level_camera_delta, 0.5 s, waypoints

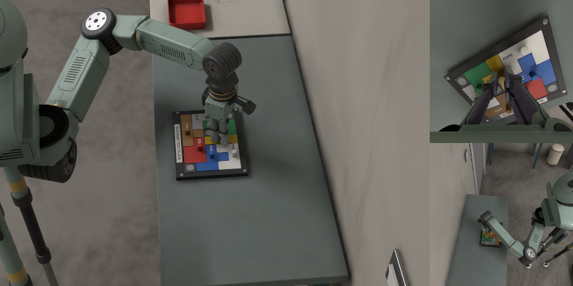R 17 1327 1200, 0 100 0, -41 0 -91, 11. Base. Camera 2262, 0 75 66, 100 0 0

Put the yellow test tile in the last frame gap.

R500501500500500500510 B500500500
